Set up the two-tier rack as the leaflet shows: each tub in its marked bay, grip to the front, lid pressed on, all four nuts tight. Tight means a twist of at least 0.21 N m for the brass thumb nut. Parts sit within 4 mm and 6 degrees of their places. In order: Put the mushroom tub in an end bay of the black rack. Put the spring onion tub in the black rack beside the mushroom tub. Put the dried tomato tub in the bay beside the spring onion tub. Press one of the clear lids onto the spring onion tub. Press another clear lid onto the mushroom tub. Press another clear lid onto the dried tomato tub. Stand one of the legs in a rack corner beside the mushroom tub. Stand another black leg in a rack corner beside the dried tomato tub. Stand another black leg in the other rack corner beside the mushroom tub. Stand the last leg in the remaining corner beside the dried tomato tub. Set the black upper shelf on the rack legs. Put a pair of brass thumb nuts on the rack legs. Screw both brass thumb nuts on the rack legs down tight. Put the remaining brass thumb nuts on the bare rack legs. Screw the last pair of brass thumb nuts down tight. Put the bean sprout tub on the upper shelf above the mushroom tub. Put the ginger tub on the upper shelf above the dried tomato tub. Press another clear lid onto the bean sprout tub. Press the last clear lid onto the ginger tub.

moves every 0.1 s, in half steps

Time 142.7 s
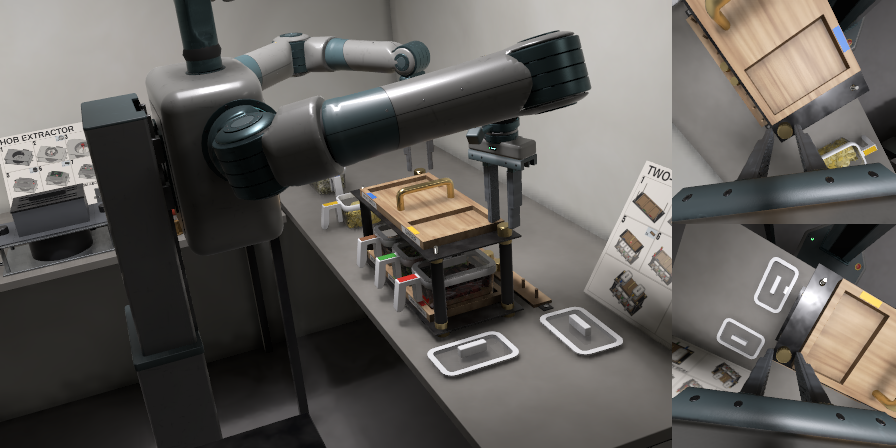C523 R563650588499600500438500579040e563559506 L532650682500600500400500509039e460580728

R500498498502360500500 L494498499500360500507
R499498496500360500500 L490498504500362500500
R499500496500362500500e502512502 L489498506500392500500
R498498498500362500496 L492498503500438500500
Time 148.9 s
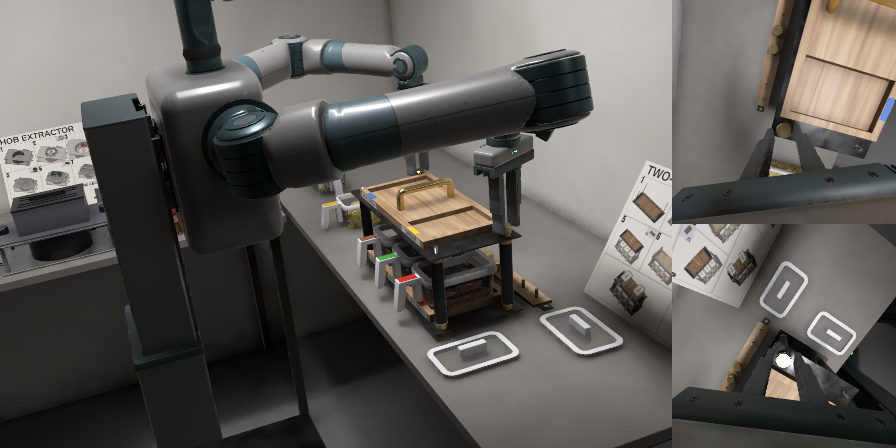C523 R564653586500600499431499428037e564564504 L530653683500600500431500427036e458581728

R500498498
hold
hold
R500498498500502500500 L500498498500502500500
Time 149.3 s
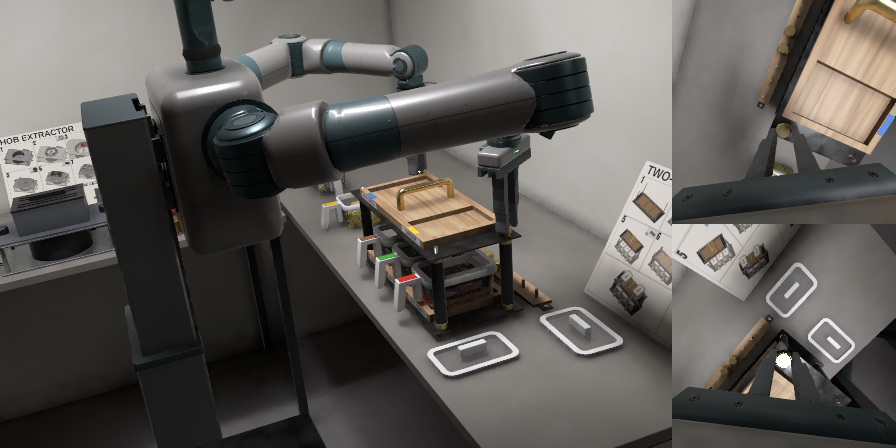C523 R564653586500600500438500422027e564565504 L530653683500600500438500422027e458581728

R497498496500536500500 L500498500500536500500
R495498495500580500500e499490504 L502498502500582500500
R493498495500618500500 L504498501500620500500
R491498493500636500500 L506498501500636498500
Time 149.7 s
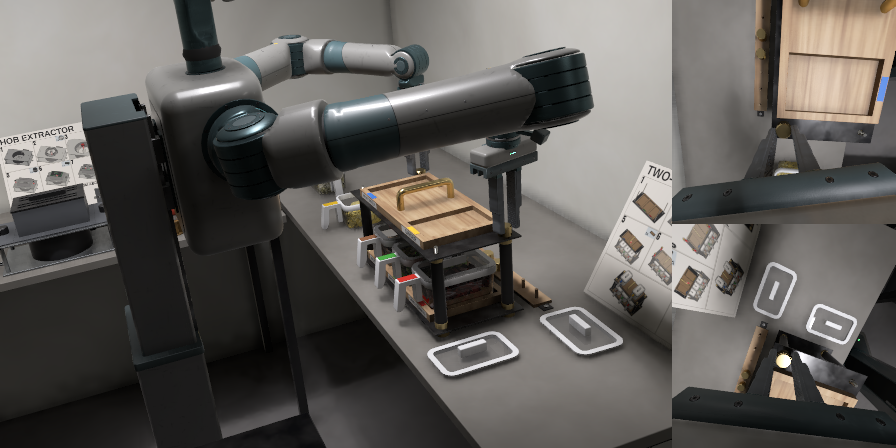C523 R564653586500600500410500457028e564563504 L531653683499600500410499457027e459581728

R489498496500640500500 L508498501500638498500e510494496
R489498496500642500500 L508498501500640498500
R489498496500616502500 L508496499502616500500
R491498497500574502500 L506496497502574498500
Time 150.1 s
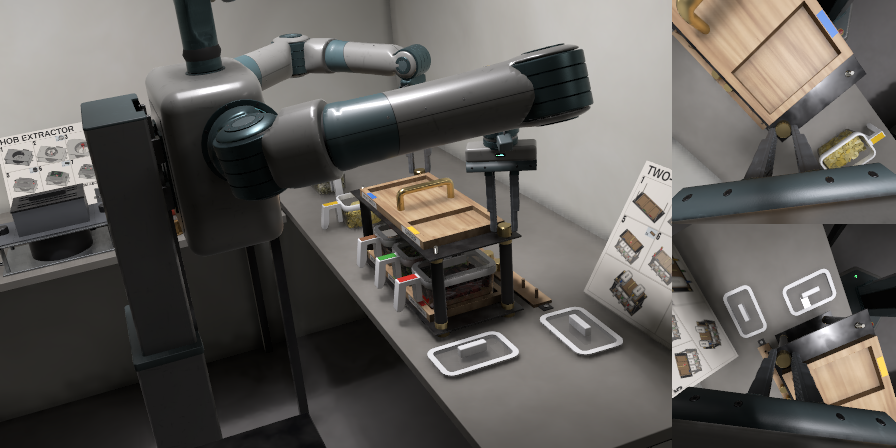C523 R563653586500600500405500530027e564562504 L532653684499600500404499530028e459581728

hold
hold
hold
hold
